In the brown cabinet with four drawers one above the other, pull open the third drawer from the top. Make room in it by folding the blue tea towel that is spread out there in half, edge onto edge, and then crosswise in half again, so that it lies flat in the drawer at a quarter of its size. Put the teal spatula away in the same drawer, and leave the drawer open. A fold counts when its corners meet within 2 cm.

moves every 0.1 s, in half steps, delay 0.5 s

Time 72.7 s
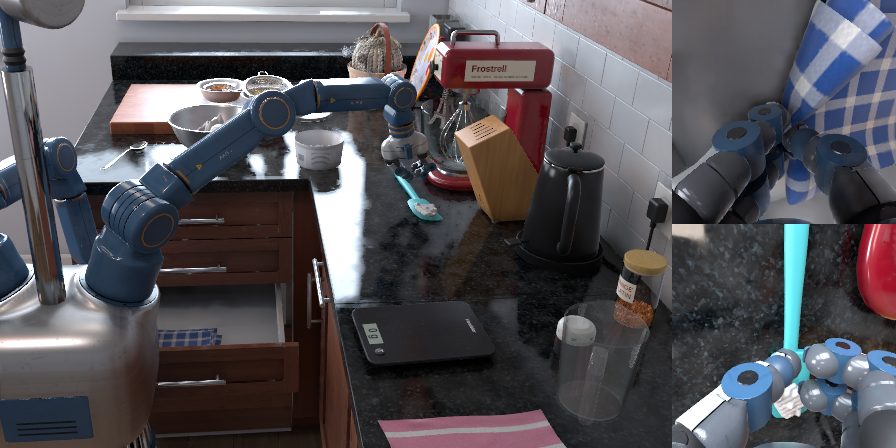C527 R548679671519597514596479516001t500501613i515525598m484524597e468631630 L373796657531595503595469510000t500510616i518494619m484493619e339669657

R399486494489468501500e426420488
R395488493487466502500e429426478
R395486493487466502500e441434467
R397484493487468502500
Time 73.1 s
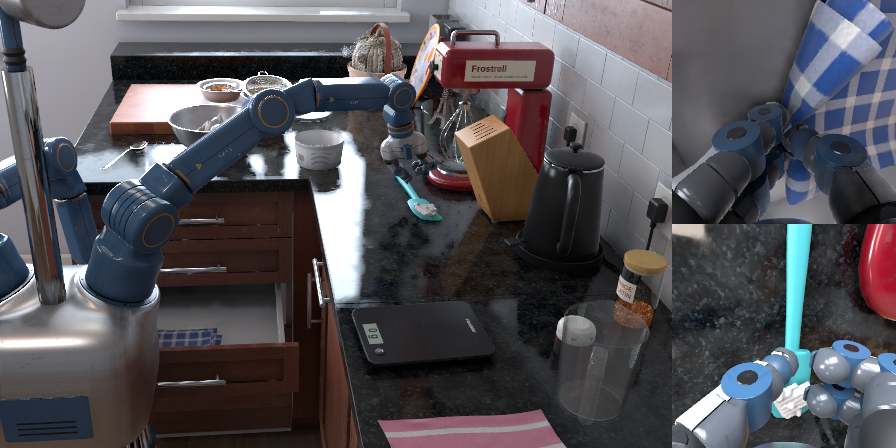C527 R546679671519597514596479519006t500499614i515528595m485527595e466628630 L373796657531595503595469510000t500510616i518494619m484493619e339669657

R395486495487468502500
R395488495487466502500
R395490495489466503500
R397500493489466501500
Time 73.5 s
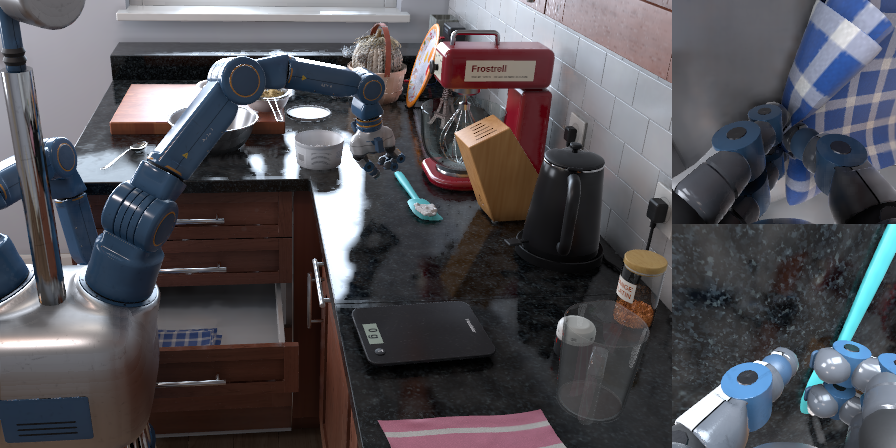C527 R525676671515598510589482542006t500499614i515528595m485528595e450610627 L373796657531595503595469510000t500510616i518494619m484493619e339669657

R399514494492466500500
R405534496496468501500
R413554496498470499500
R428570497503474499500
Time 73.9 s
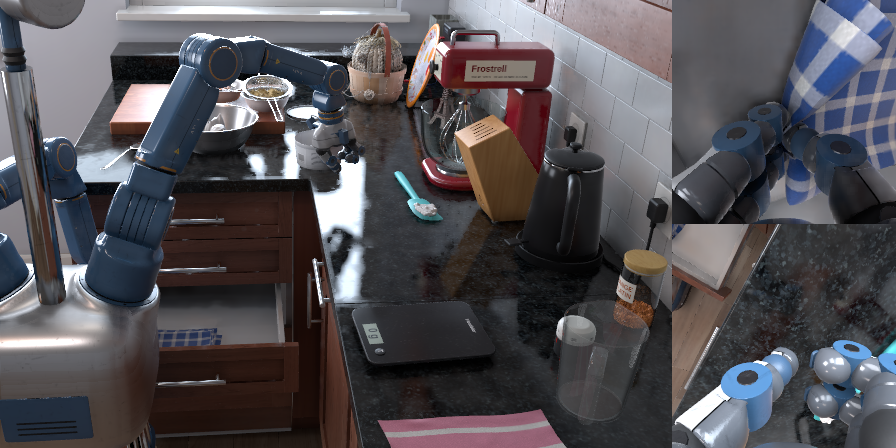C527 R502673670513599505575487564006t500499614i515528595m485528595e440598617 L373796657531595503595469510000t500510616i518494619m484493619e339669657

R440582498506476500500
R451590497508480500500
R457594497509482499500
R461594498511482499500
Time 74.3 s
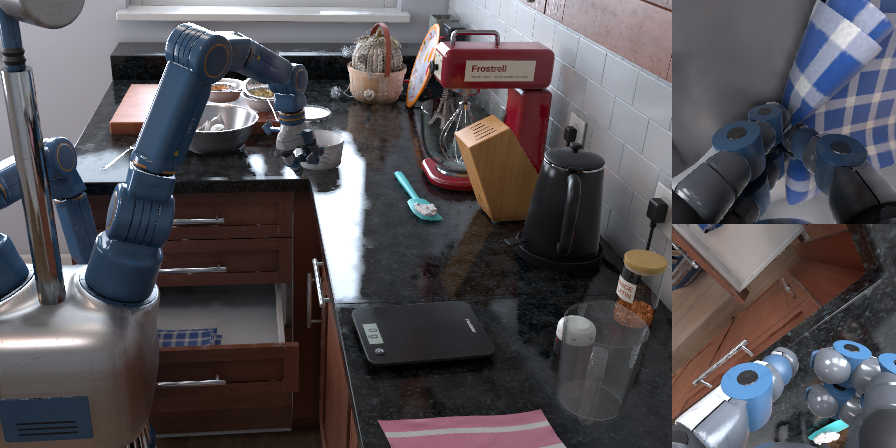C527 R480677669512599503556491582006t500499614i515528595m485528595e438593606 L373796657531595503595469510000t500510616i518494619m484493619e339669657

R461596496511482499500
R461596496511482499500
R461596496511482499500
R463596497511484499500
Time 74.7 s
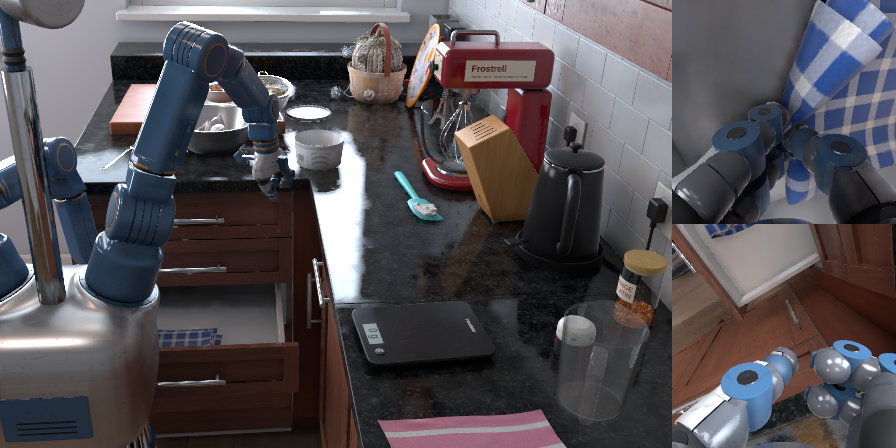C527 R466695669512599508540488591006t500499614i515528595m485528595e436593608 L373796657531595503595469510000t500510616i518494619m484493619e339669657

R463596499510484501500
R465598500508482500500
R467598498506482502500
R468598501503482503500
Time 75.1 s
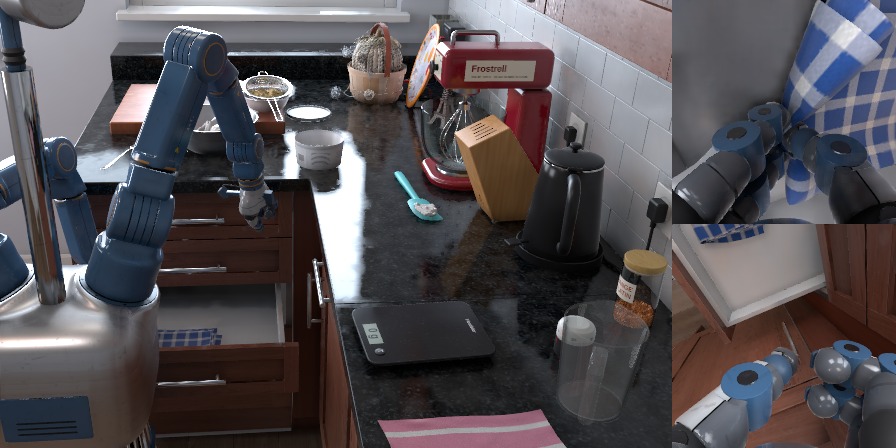C527 R457716669511598517527481594006t500499614i515528595m485528595e434598621 L373796657531595503595469510000t500510616i518494619m484493619e339669657

R470598501501484503500
R471600499499484502500
R471600499499484504500
R475598501499484504500
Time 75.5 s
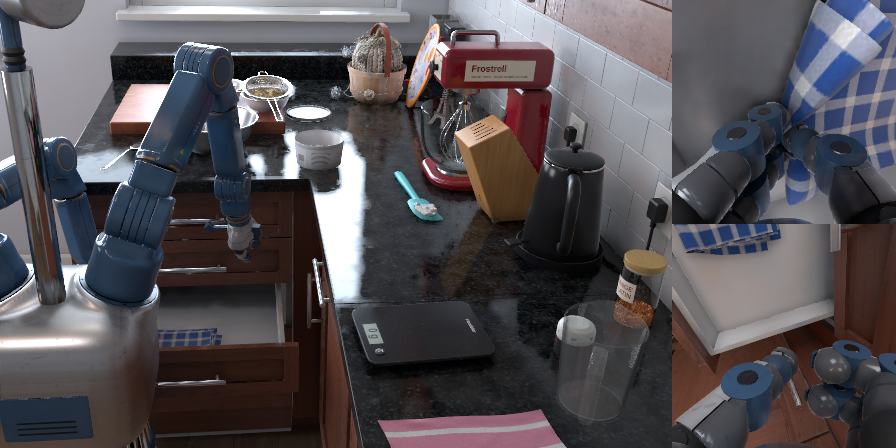C527 R449738669509596525514474595006t500499614i515528595m485528595e435610638 L373796657531595503595469510000t500510616i518494619m484493619e339669657

R474596502497484503500
R477580501497486503500
R484560499499490502500
R492534500499494502500
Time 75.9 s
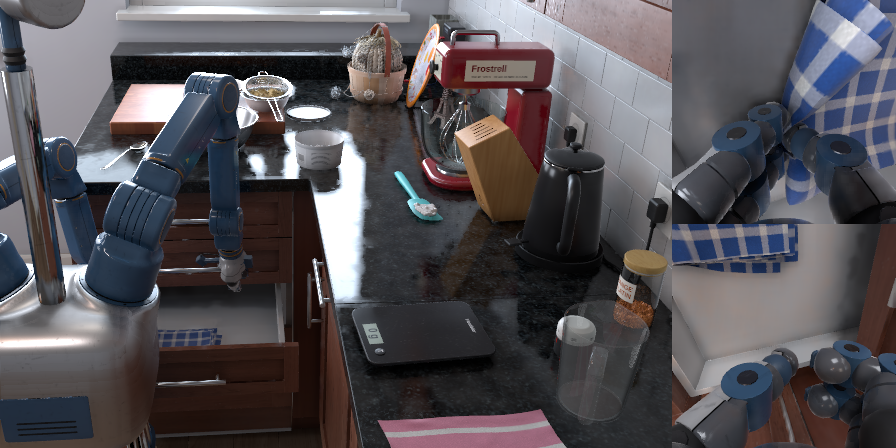C527 R442760669504596526502474596006t500499614i515528595m485528595e435630654 L373796657531595503595469510000t500510616i518494619m484493619e339669657

R496512499
hold
hold
hold
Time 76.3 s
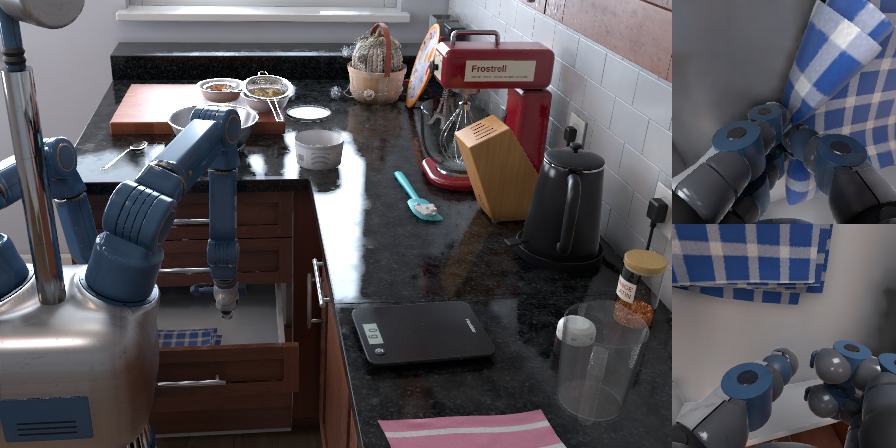C527 R436781669498597524492476597006t500499614i515528595m485528595e435651662 L373796657531595503595469510000t500510616i518494619m484493619e339669657

hold
R491518514
R481536528
R478542531
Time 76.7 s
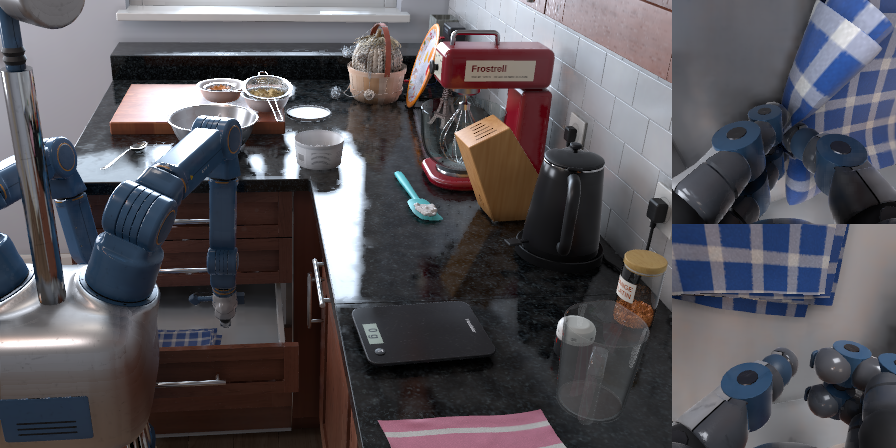C527 R435785669497597524489476596006t500499614i515528595m485528595e435655663 L373796657531595503595469510000t500510616i518494619m484493619e339669657

R481536528
R486528517
R491520508
R496516505
R497516503
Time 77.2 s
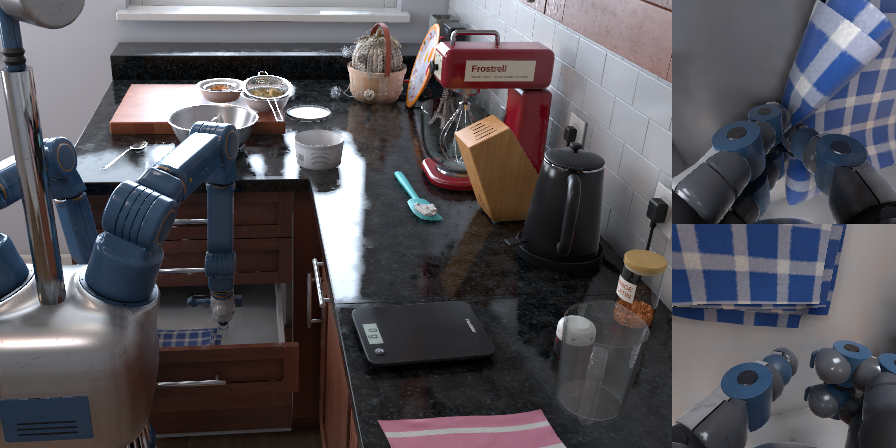C527 R432790673497597524489476596006t500499614i515528595m485528595e433659664 L373796657531595503595469510000t500510616i518494619m484493619e339669657

R497516501
R498516499
R499510502
R499504502
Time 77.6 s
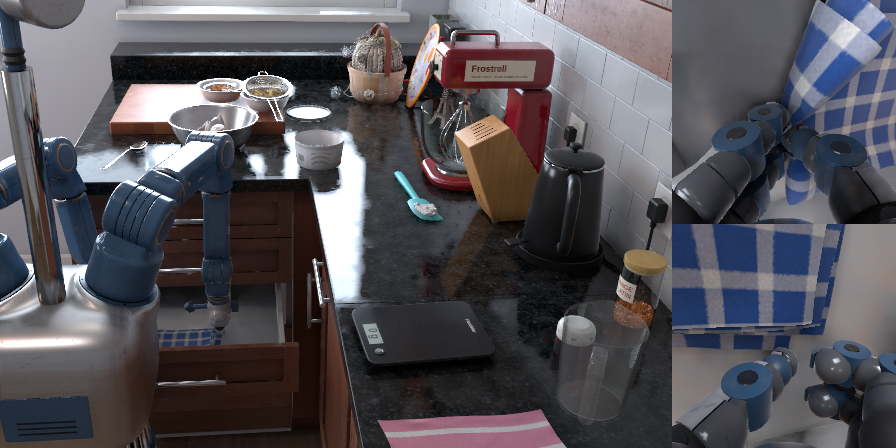C527 R430796677497597524489476596006t500499614i515528595m485528595e430666665 L373796657531595503595469510000t500510616i518494619m484493619e339669657

Rt500497502
hold
Rt500496503
Rt500495503
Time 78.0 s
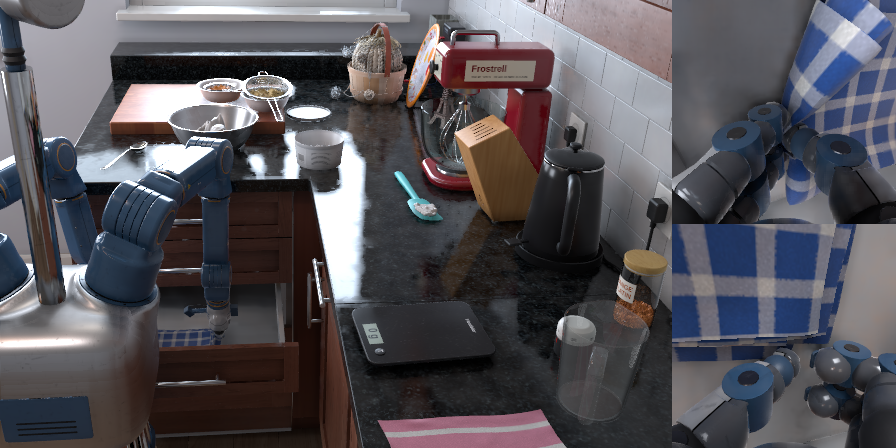C527 R429800677497597524490476596004t500501613i515528595m485528595e430669665 L373796657531595503595469510000t500510616i518494619m484493619e339669657

hold
R498502508t500495503
R495502515t500494503
R494504521t500494503
R494504521t500494503
R494504521
R494504519
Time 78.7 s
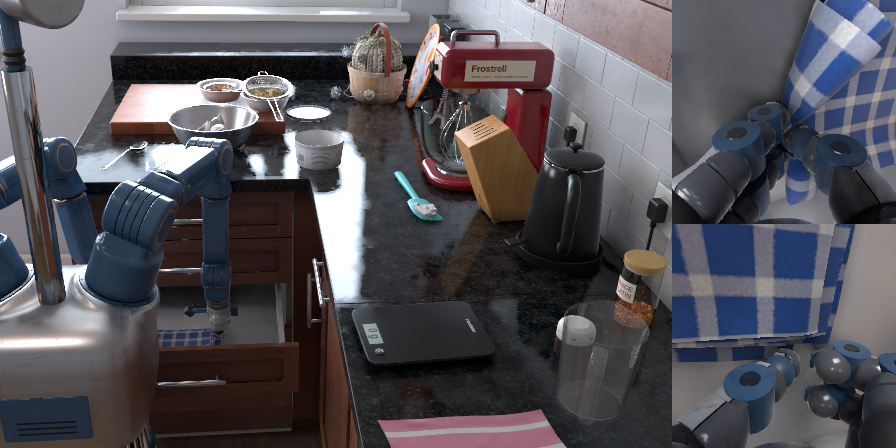C527 R429800677497597524490476596004t500501613i515528595m485528595e430669665 L373796657531595503595469510000t500510616i518494619m484493619e339669657

R496504511
hold
hold
hold
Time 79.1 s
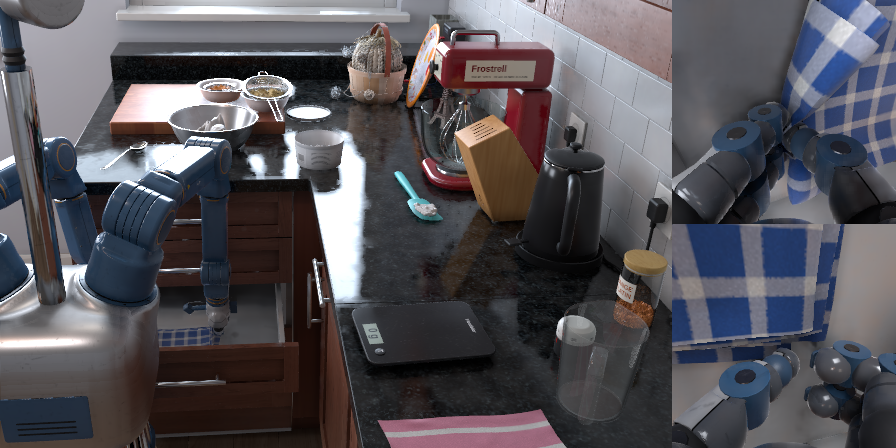C527 R428799681497597524490476596005t500500613i515528595m485528595e429669666 L373796657531595503595469510000t500510616i518494619m484493619e339669657

hold
Rt500496502
R498498499
R499484497
R498472485498500499500
R494464467494500498500t500499501
R484466449488500498500t500503499
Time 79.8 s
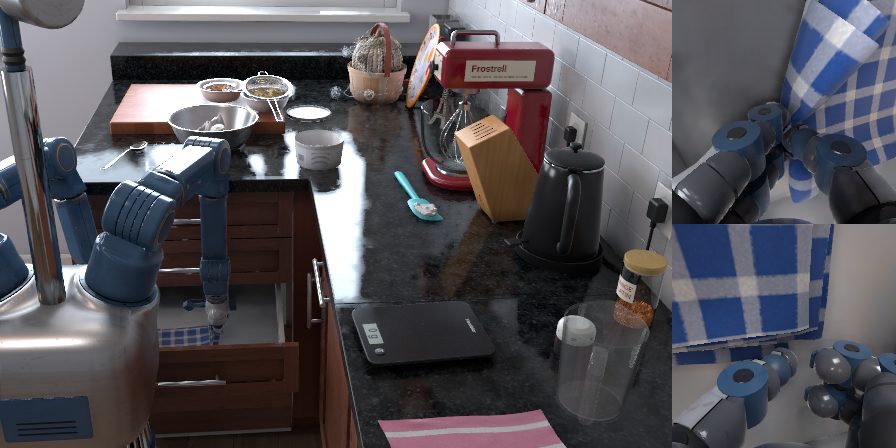C527 R428799683497597524490476596006t500499614i515528595m485528595e428669666 L373796657531595503595469510000t500510616i518494619m484493619e339669657

R477474440486500498500t500500501
R474488442486500498500t500502499
R475502451488500498500t500503499
R483506467492500500500
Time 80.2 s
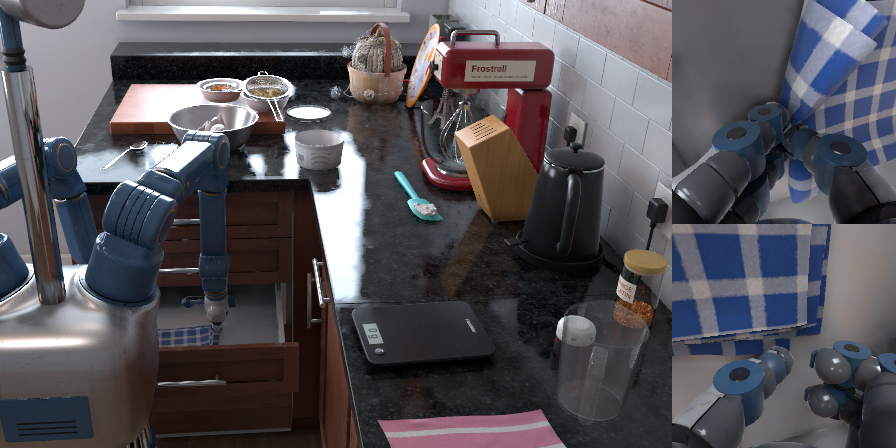C527 R427795681497597523489477597010t500495616i515528595m485528595e428666666 L373796657531595503595469510000t500510616i518494619m484493619e339669657

R493502487496500499500
hold
hold
hold
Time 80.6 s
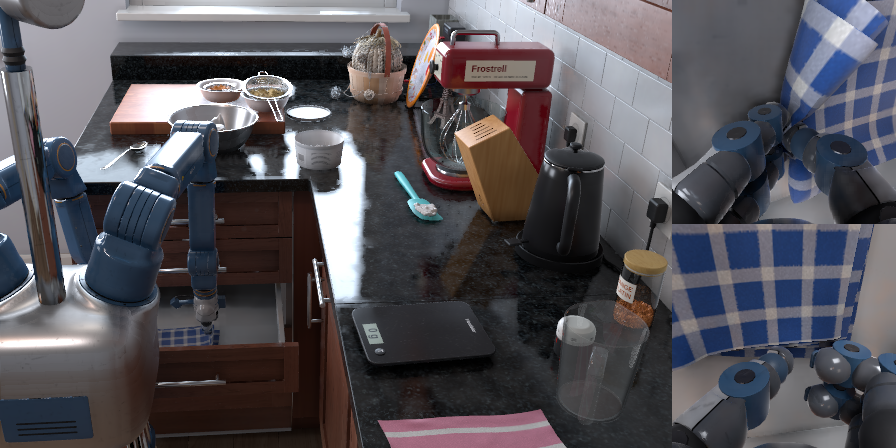C527 R422791669498599513489487599009t500497616i515528595m485528595e422660667 L373796657531595503595469510000t500510616i518494619m484493619e339669657

R498514499
R498526499
R500530500
R501526498
R502516488
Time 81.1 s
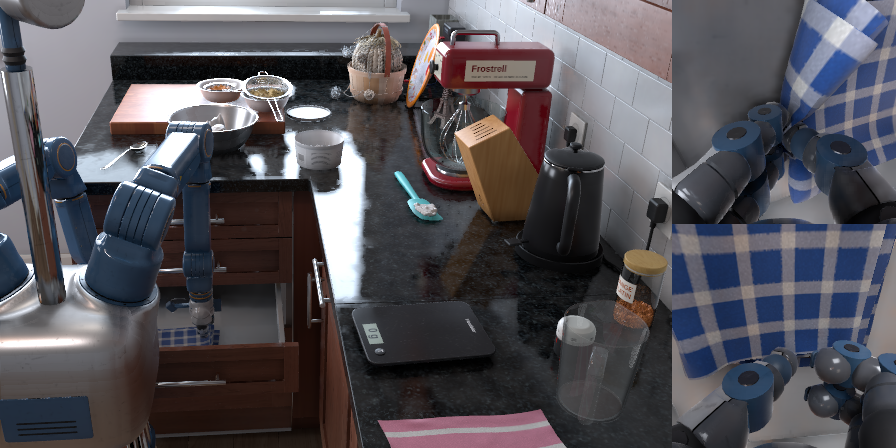C527 R420791666499599511489489599006t500499614i515528595m485528595e419660667 L373796657531595503595469510000t500510616i518494619m484493619e339669657

R503504478
R504500474
R504502474t500498501
R504502472
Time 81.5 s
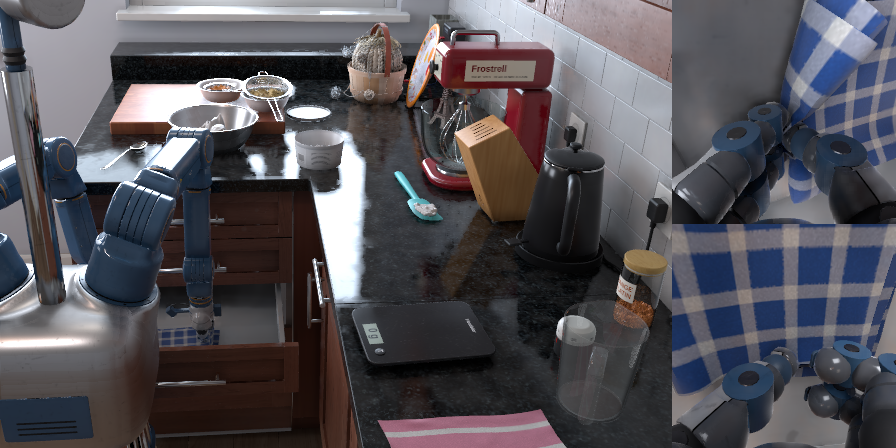C527 R420796666499599510489489599006t500499614i515528595m485528595e419665667 L373796657531595503595469510000t500510616i518494619m484493619e339669657

R506496475t500497502
R511476493
R519456512t500497502
R534450525
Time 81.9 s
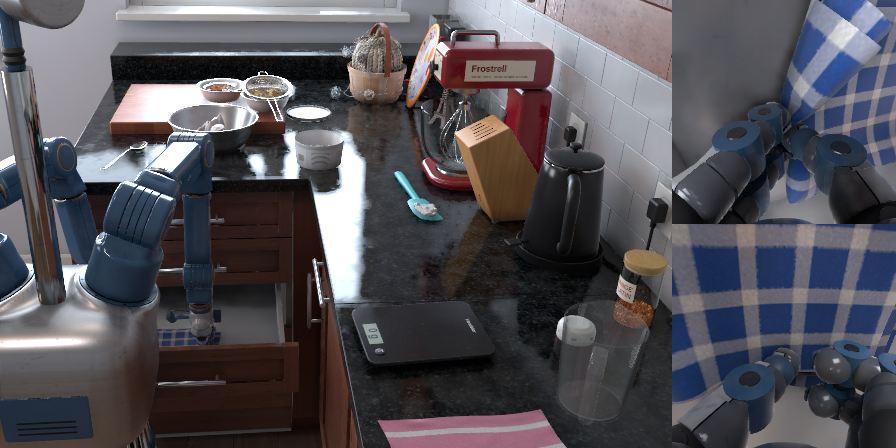C527 R421798663499599511489489599005t500501613i515528595m485528595e419667667 L373796657531595503595469510000t500510616i518494619m484493619e339669657

R547454531t500501500
R547464529
R541474523
R523486513
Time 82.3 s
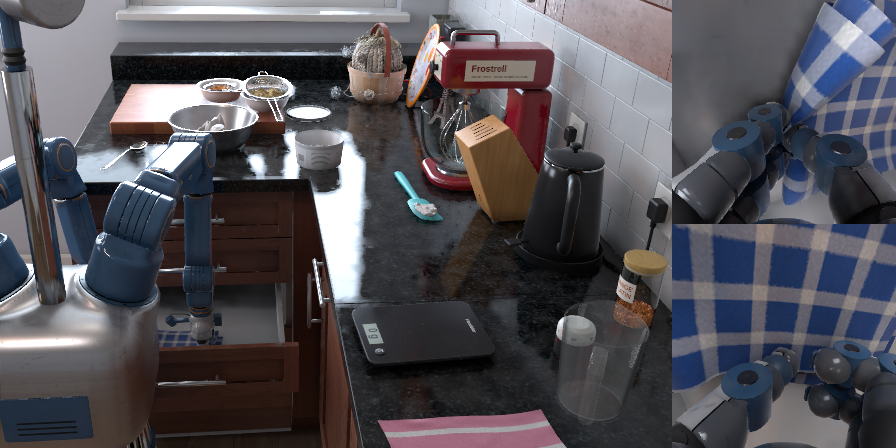C527 R422796659499599511489489599006t500499614i515528595m485528595e420666667 L373796657531595503595469510000t500510616i518494619m484493619e339669657

hold
hold
hold
Rt500497502i500501503m500501503
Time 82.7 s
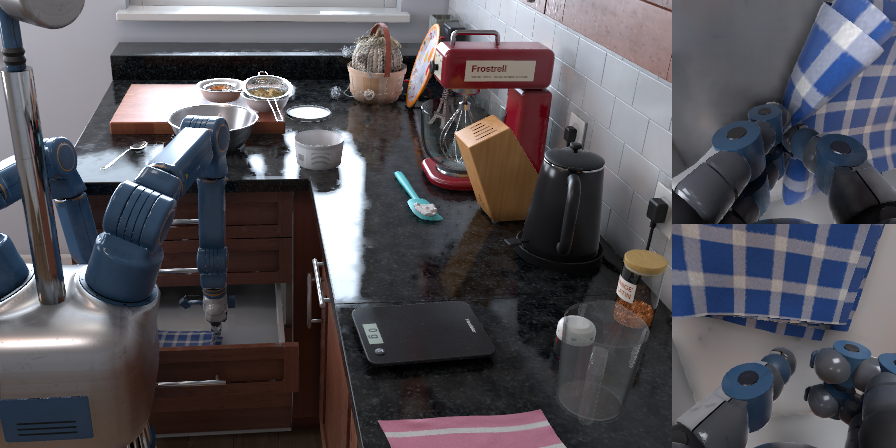C527 R431786664499599511489489599007t500498615i515528595m485528595e429655664 L373796657531595503595469510000t500510616i518494619m484493619e339669657

Rt500481508i500507513m500507514
Rt500455509i500524523m500524523
Rt500439502i500538520m500538520
Rt500445496i500536511m500536511
hold
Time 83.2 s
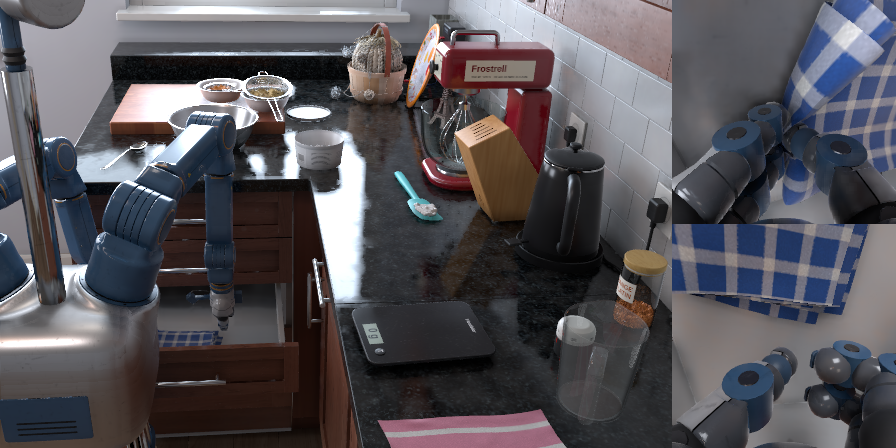C527 R434785666499599511489489599007t500499615i515528595m485528595e432653663 L373796657531595503595469510000t500510616i518494619m484493619e339669657

hold
Rt500490496i500504499m500504499
hold
R499502504t500502499i500495500m500495500 Lt500494496i497503499m501504498
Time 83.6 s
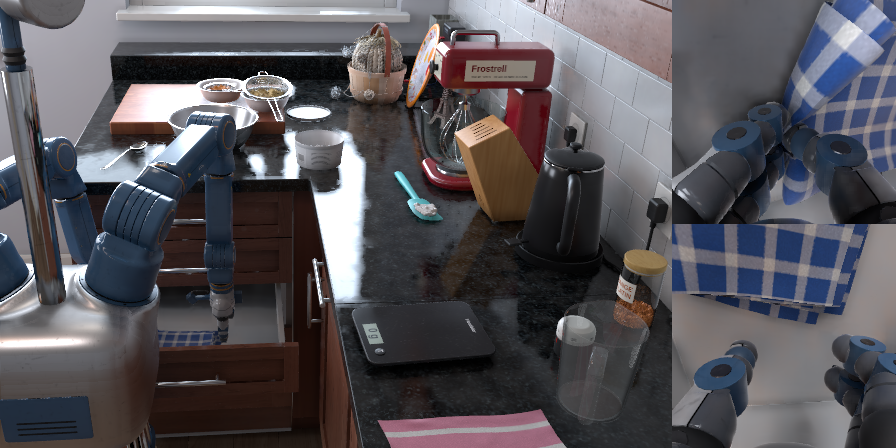C527 R434785666499599511489489599074t500457624i515553619m484553618e432653663 L373796657531595503595469510000t500510616i518494619m484493619e339669657

R495508509t500510500i500489500m500489500 Lt500505499i497493501m501494501
R494512513t500511499m500489499 L501488498t500517501i497484500m501485500
R493514515t500510499i500491499m500491499 L498466499t500519501i497478499m501479498
R495510511t500509499i500491499m500491499 L498450499t500516500i498478498m501479498
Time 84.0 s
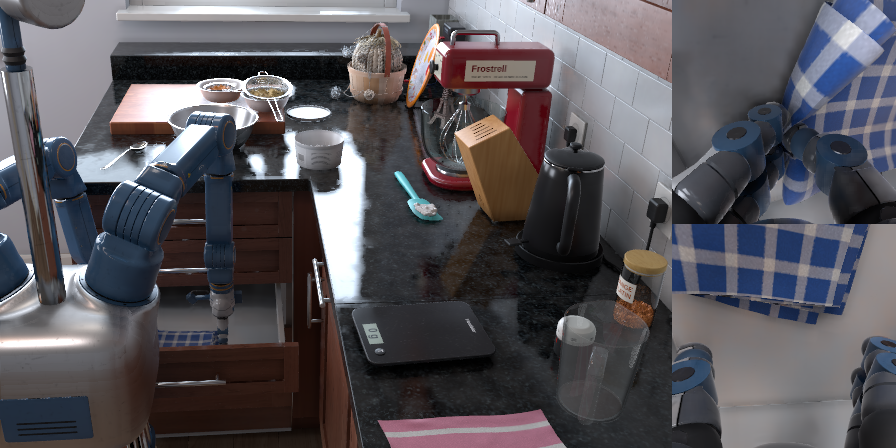C527 R434785666499599511489489599115t500430617i515570618m484570618e432653663 L373796657531595503595469510000t500510616i518494619m484493619e339669657

R498504506t500511499i500490499m500489499 L497444497499500502500t500511499i499485499m500485499
Rt500512500i500489500m500488500 L497440495501500504500m500491499
Rt500512500i500489500m500488500 L496434492500500508500
Rt500512500i500488500m500488500 L497438491498500508500
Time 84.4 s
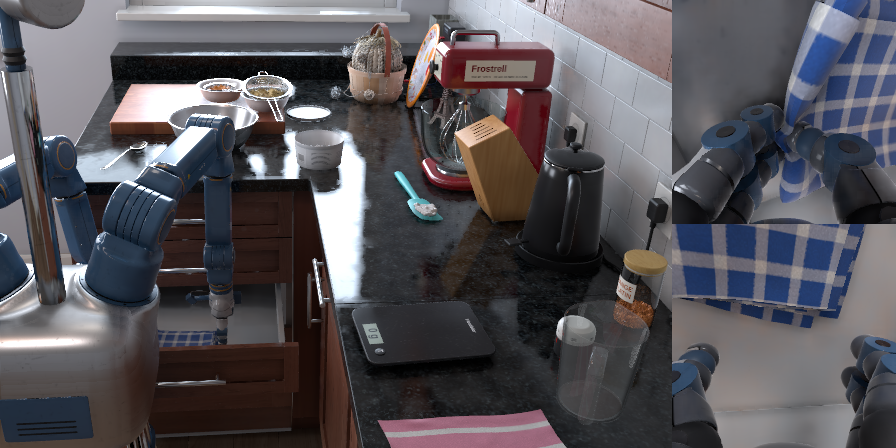C527 R433787668499599510489489599099t500438617i515560618m484559618e431655664 L373794657531595503595469510006t500517616i516488619m484488619e339668657

Rt500512500i500488500m500488500 L497450491498500508500m500499500
Rt500510500i500489500m500490500 L497468495
Rt500503500i500498500m500498500 L501486498
Rt500502500i500498500m500499500 L501496498
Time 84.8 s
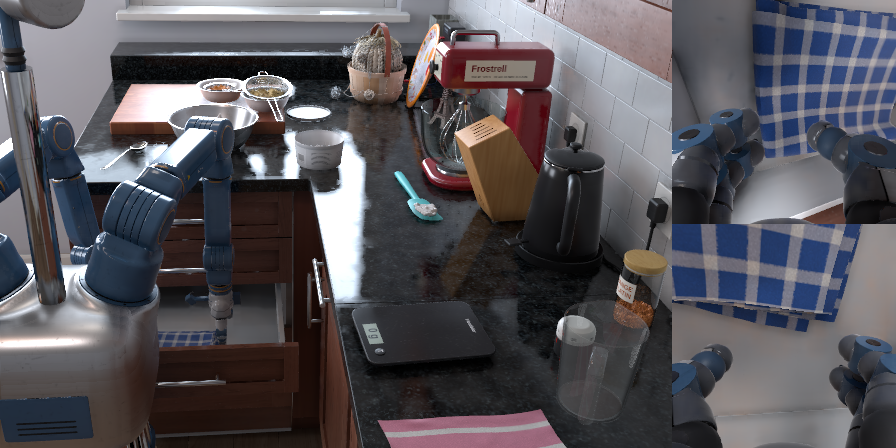C527 R433788669499599511489489599077t500450616i515550618m484548617e431656664 L372781656529596503595471510036t500530616i515472618m485472617e340656655

Rt500501500i500499500m500499500
Rt500505499i500496499m500496499
Rt500502500i500497500m500498500
Rt500502500
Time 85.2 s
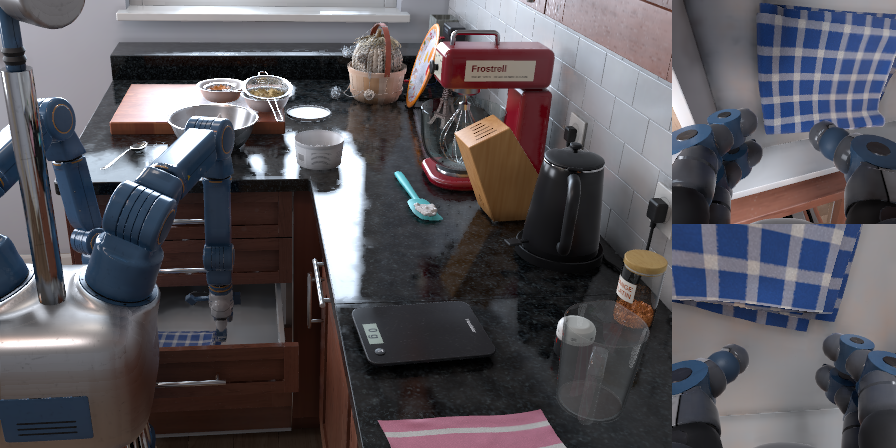C527 R433788669499599511489489599053t500462616i515538618m484537617e431656664 L371772655524597503596476511038t500531616i515471618m485471617e343644652

Rt500504499i500496499m500496499
Rt500501500i500499500m500499500 L500500500
R496508507499498496500i500499500m500499500
R490520520498494487500t500502500i500498500m500499500
R484530531496492480500t500501500
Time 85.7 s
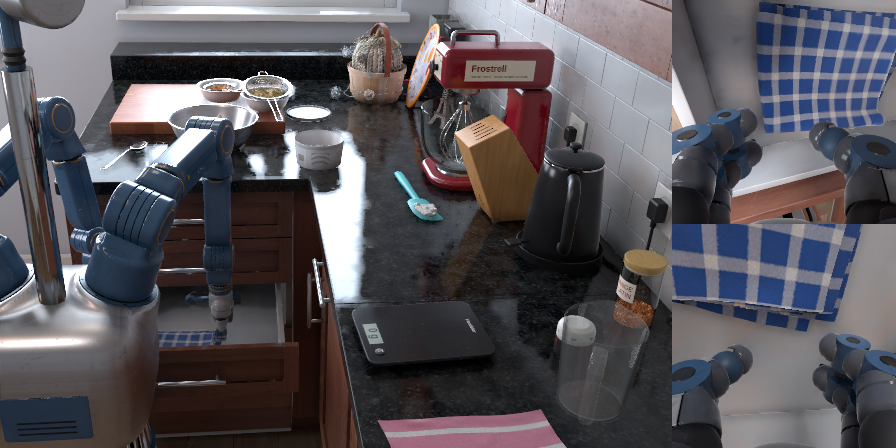C527 R433788669499599511489489599048t500465616i515535617m484535617e431656664 L371772655524597502596476511038t500531616i515471618m485470617e343643652

R483532535496492478500t500502500
R485528529497492482500t500506498i500495499m500495499
R491522516499496489500t500500501i501500500m501500500
R496518507502498494500t500503499i500497499m500498499
R497518501t500498501i500500501m500500501
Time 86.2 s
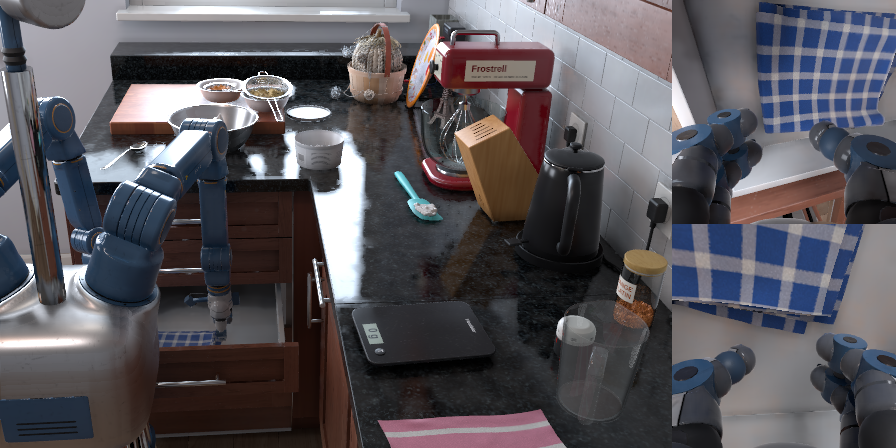C527 R432790671503599510487491599045t500466616i515533617m484533617e424659666 L372772655524597502596476511038t500531616i515471618m485470617e343643652

R500514500
Rm500500501
Rt500498501i500501500
hold
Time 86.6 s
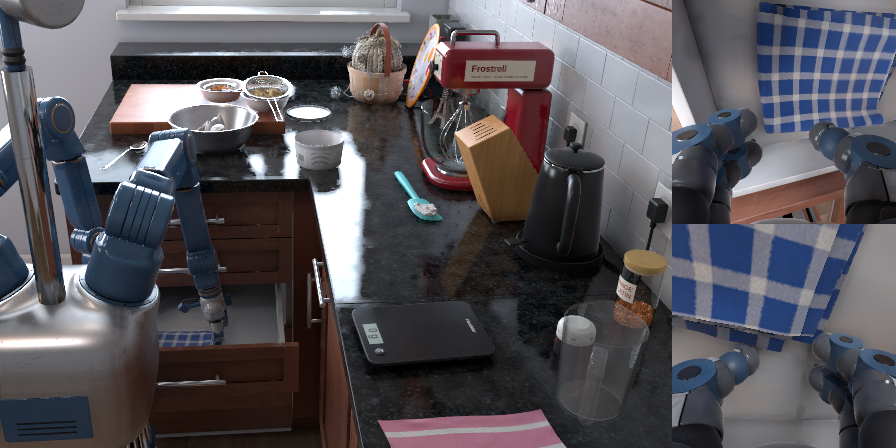C527 R429796677515599508481495598038t500470615i515530617m484531617e408666668 L371772655524597502596476511038t500531616i515471618m485470617e343643652

Rt500497501i500502500
Rt500500501i501500500
R499504502500502500500t500503499i500497499m500496499
Rt500508497i500493498m500492498
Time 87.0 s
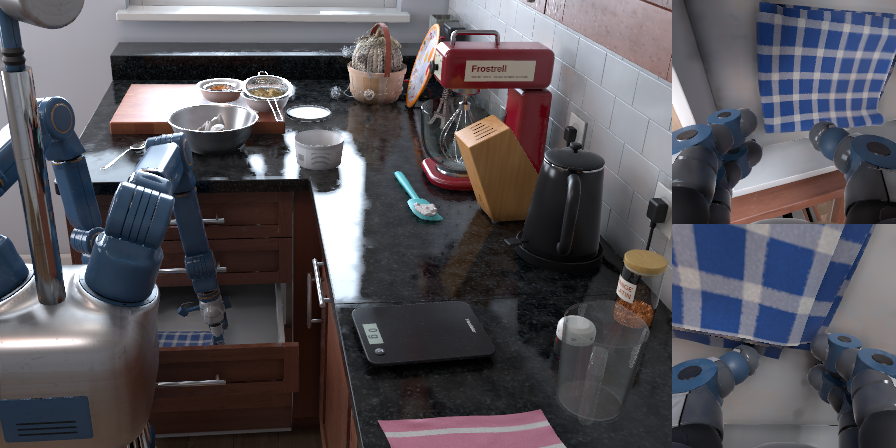C527 R428798678516598508480495598038t500469615i515529617m485531617e406669668 L371772655524597502596476511038t500531616i515471618m485470617e343643652

R498504506t500514494i500488496m500488496
R498502506502502501500t500516493i500487495m500487495
R499500504t500511495
R499500504502502501500t500503500i500496500m500496499
R499500504t500497503i500501502m500501502
R499500504502502501500i500502503
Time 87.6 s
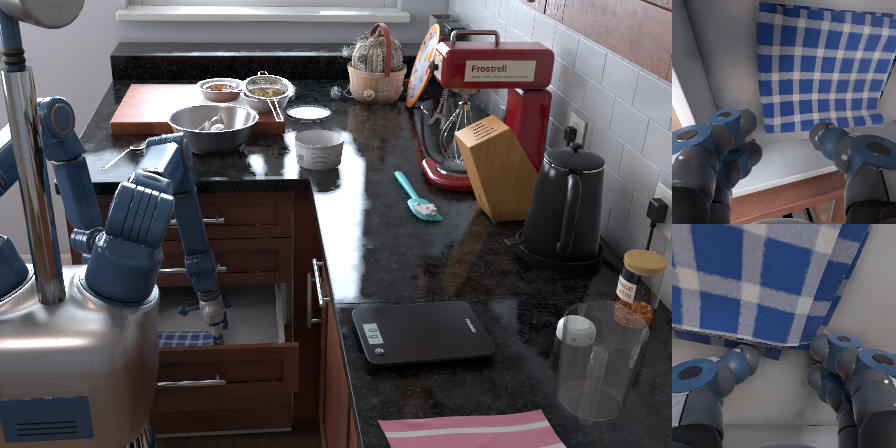C527 R428799678516598507481496598035t500471615i515528616m485529617e406669668 L371772655524597502596476511038t500531616i515471618m485470617e343643652

R499498504502504501500t500498502i500501501m500501501
R499498504t500500501i500500501m500499500
R499500504503502499500
R499500502503502499500t500501500
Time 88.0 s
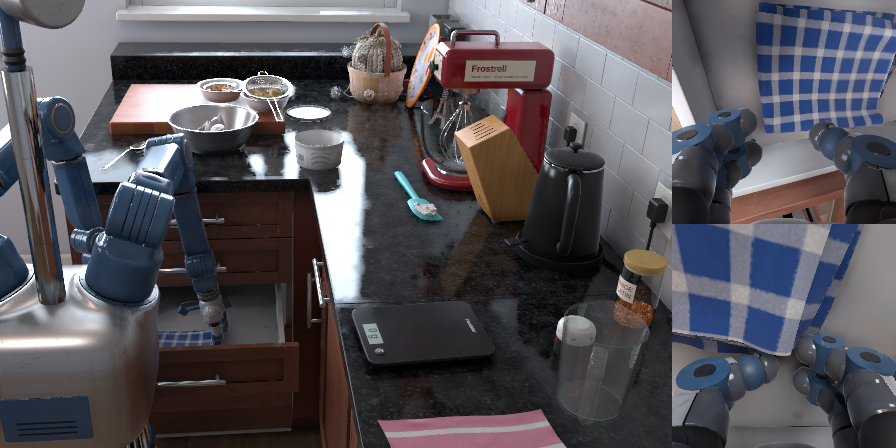C527 R428799679516598508483495598010t500485609i515517612m485517613e406669668 L371772655524597502596476511038t500531616i515471618m485470617e343643652

R500500500500502500500t500502500i500499500m500499500
R500500500m500499500
Ri500499500
Rt500501500m500498500
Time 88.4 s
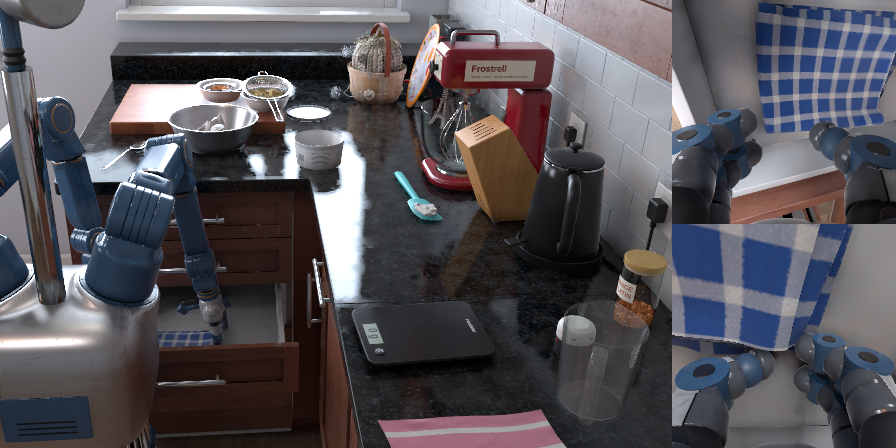C527 R428799680516598509485494599014t500481612i515518614m485519615e406669668 L371772655524597502596476511038t500531616i515471618m485470617e343643652

R501494498t500500501i500500501m500500501
R501484496t500493502i500506502m500506502
R504480493500498500500t500487503i500512503m500512503
R509484492498494499500t500485502i500514502m500513502
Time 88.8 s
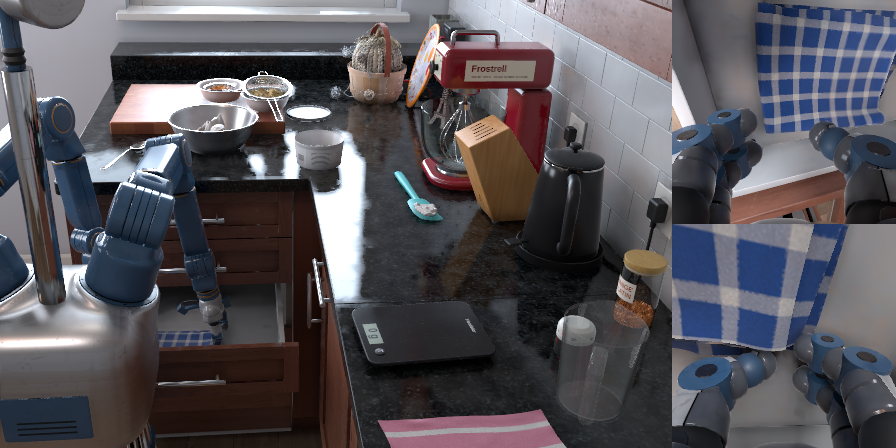C527 R428799680516598509486493599011t500483612i515516614m485518614e405670668 L371772655524597502596476511038t500531616i515471618m485470617e343643652

R511490491496494499500t500489502
R513490491496494499500
R511492493498494499500
R506496495
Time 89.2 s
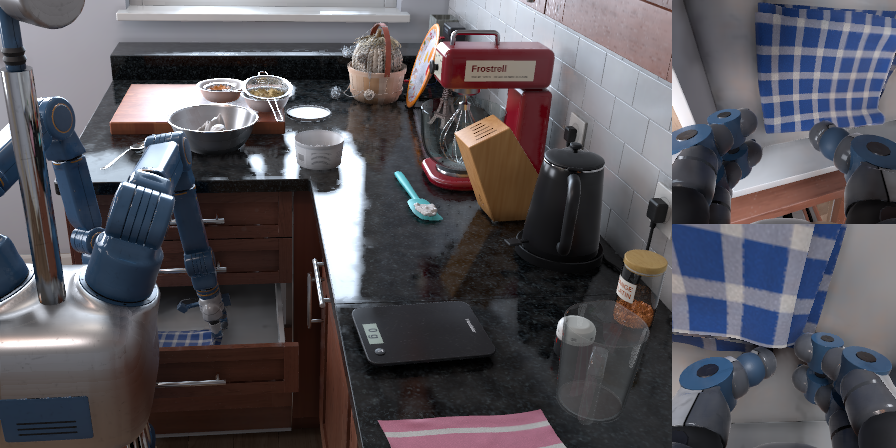C527 R428797680516598509486493599015t500481614i515518615m485519616e405668668 L371772655524597502596476511038t500531616i515471618m485470617e343643652

hold
hold
hold
hold
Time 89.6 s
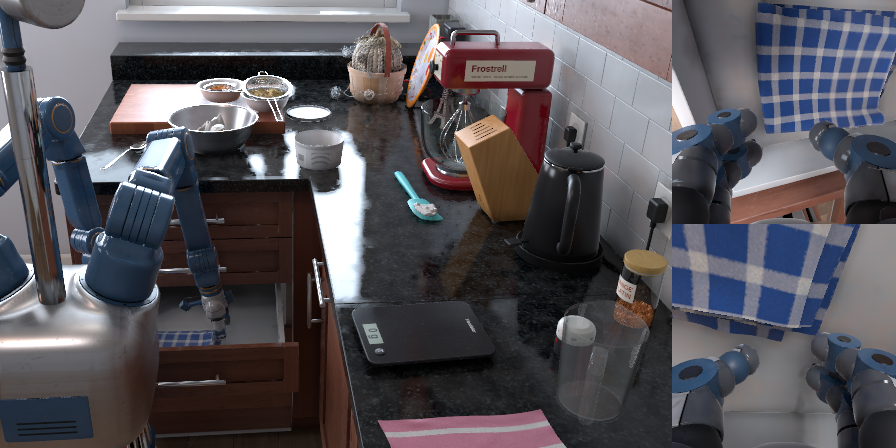C527 R430794678516598508481495598038t500469616i515530617m485530617e407665668 L371772655524597502596476511038t500531616i515471618m485470617e343643652

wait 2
R492510500
R486522498
R490522497
R496518499
R500510500
Rt500501500i500498500m500498500
